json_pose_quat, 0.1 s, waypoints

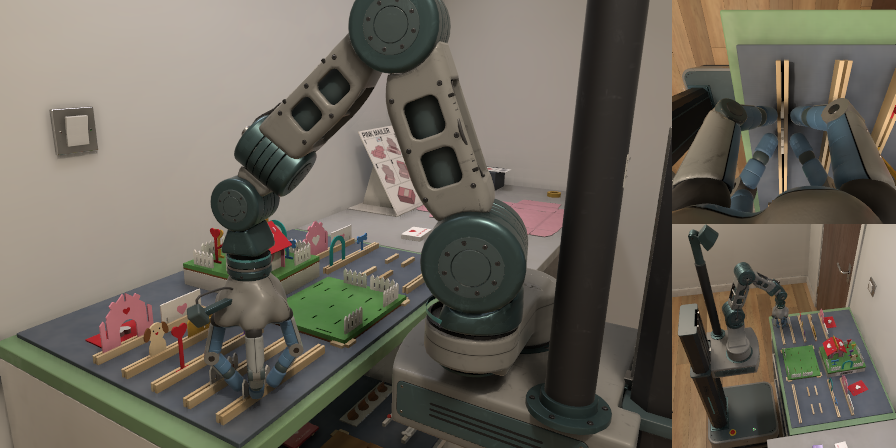R 341 240 42, 0 0 -100, 71 -71 0, 29, tips 0 -24 158, 24 0 157, 0 24 157, -24 0 157. Base. Camera -152 761 470, 54 -80 -27, -83 -56 0
{"arm": {"position": [0.341, 0.240, 0.042], "rotation": [0.001, 0.924, 0.382, -0.001], "gripper": 0.029, "thumb": [0.000, -0.024, 0.158], "index": [0.024, 0.000, 0.157], "middle": [0.000, 0.024, 0.157], "ring": [-0.024, 0.000, 0.157]}, "base": [0.000, 0.000, 0.000]}

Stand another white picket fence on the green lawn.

{"arm": {"position": [0.340, 0.238, 0.040], "rotation": [-0.001, 0.924, 0.382, 0.000], "gripper": 0.026, "thumb": [0.000, -0.021, 0.158], "index": [0.022, 0.000, 0.157], "middle": [0.000, 0.022, 0.157], "ring": [-0.022, 0.000, 0.157]}, "base": [0.001, 0.000, 0.000]}
